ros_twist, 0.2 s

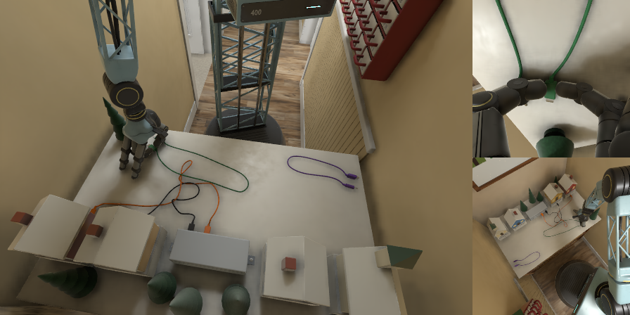R 400 -485 9, 0 0 -100, 68 -73 0, 10, tips 0 -18 157, 30 118 163, 0 16 160, -30 117 164. Base. Camera 923 -321 676, -52 15 -84, 24 97 2

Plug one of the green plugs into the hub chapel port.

twist: {linear: {x: 0.003, y: -0.005, z: 0.004}, angular: {x: 0.00, y: 0.00, z: 0.00}}
gripper: {position: 0.000}
thumb: {thumb_x: 0.000, thumb_y: 0.000, thumb_z: 0.000}
index: {index_x: 0.000, index_y: -0.027, index_z: 0.020}
middle: {middle_x: 0.000, middle_y: 0.004, middle_z: 0.007}
ring: {ring_x: 0.000, ring_y: -0.015, ring_z: 0.010}
cmd_vel: {linear: {x: 0.000, y: 0.000}, angular: {z: 0.00}}
